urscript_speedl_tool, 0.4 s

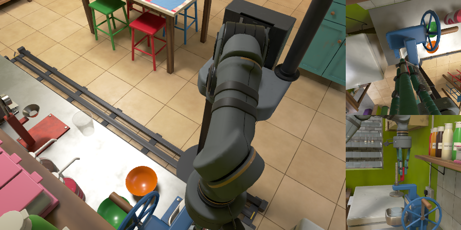R 73 607 156, -1 100 0, -99 -1 10, 24. Camera 1853, 0 80 60, 100 -1 0

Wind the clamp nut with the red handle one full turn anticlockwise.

speedl(in_tool([-0.110, -0.085, -0.003, 0.00, 0.00, 0.00]), a=5)
rq_move(210)
